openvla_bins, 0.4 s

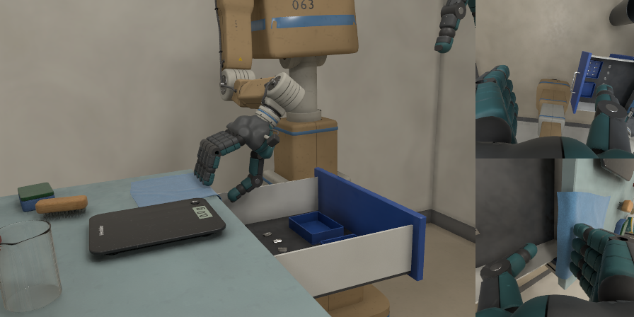R -41 55 1002, -59 81 -2, -74 -55 -39, 67, tips 0 -48 180, 43 44 184, 14 44 184, -14 44 184, -43 44 184. L 480 -244 838, 10 97 22, -89 18 -42, 156, tips 0 97 180, 43 -93 183, 14 -93 183, -14 -93 183, -43 -93 183. Camera 1144, -6 -97 -25

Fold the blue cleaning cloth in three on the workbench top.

96 134 118 126 126 136 112 128 128 128 128 130 128 128 130 128 128 130 128 128 130 128 128 128 128 128 128 128 255 128 128 128 128 128 128 128 128 128 128 128 128 128 128 128
